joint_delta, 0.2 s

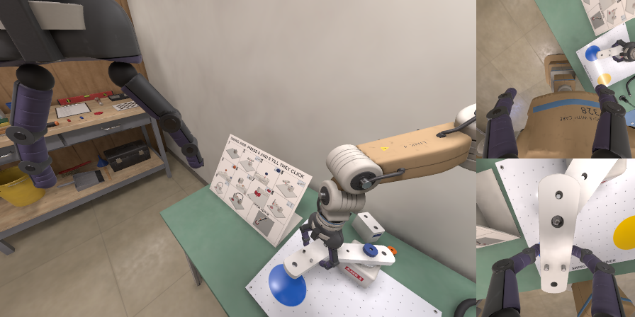R joints 105 43 -122 123 -67 -3 -27, 311 -293 143, 0 -1 -100, -97 -24 1, 43, tips 0 -30 146, 0 30 146. L joints 170 -7 -124 81 -63 85 -97, 276 64 546, 0 0 -100, 0 -100 0, 126, tips 0 75 146, 0 -74 147. Torso joints 576. Base. Camera 102 -21 663, 79 -18 -58, -22 -98 0

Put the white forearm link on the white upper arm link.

R494501498496503495495485t500525491i500463484 B500500500
